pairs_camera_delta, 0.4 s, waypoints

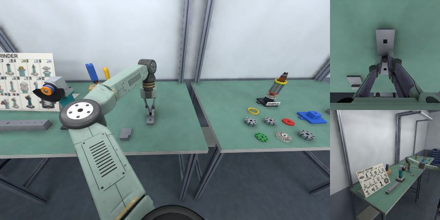R -84 8 693, 1 88 48, 100 -2 2, 13. Base. Head 9 39. Camera 481, 0 -78 -63

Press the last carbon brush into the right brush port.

position x=-22 y=-21 z=-16 rotation rx=+0.9 ry=-5.0 rz=+2.3 grip=-13 | base forward=+0 left=+0 turn_left=+0.0
